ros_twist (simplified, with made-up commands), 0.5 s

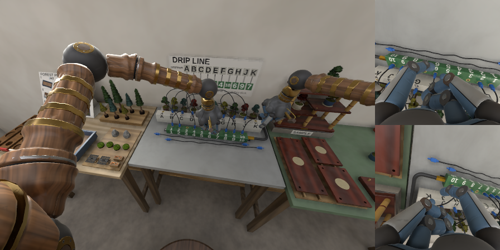R 783 -315 145, 8 18 -98, 44 87 20, 0, tips 0 33 126, 22 0 179, 0 -27 67, -23 0 179. L 702 -18 127, 16 -12 -98, -79 58 -20, 0, tips 0 -33 126, 22 0 179, 0 27 67, -22 0 179. Base. Camera 120 11 699, 72 12 -68, 16 -99 0

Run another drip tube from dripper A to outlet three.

right_twist: {linear: {x: -0.070, y: -0.010, z: -0.030}, angular: {x: -0.67, y: 0.25, z: 0.38}}
right_gripper: {position: 0.000}
right_thumb: {thumb_x: 0.000, thumb_y: -0.001, thumb_z: -0.002}
right_index: {index_x: 0.000, index_y: 0.000, index_z: 0.000}
right_middle: {middle_x: 0.000, middle_y: 0.000, middle_z: 0.000}
right_ring: {ring_x: 0.000, ring_y: 0.000, ring_z: 0.000}
left_twist: {linear: {x: -0.018, y: 0.203, z: -0.016}, angular: {x: 0.51, y: 0.49, z: -0.69}}
left_gripper: {position: 0.000}
left_thumb: {thumb_x: 0.000, thumb_y: 0.001, thumb_z: -0.002}
left_index: {index_x: 0.000, index_y: 0.000, index_z: 0.000}
left_middle: {middle_x: 0.000, middle_y: 0.000, middle_z: 0.000}
left_ring: {ring_x: 0.000, ring_y: 0.000, ring_z: 0.000}
cmd_vel: {linear: {x: 0.000, y: 0.000}, angular: {z: 0.000}}
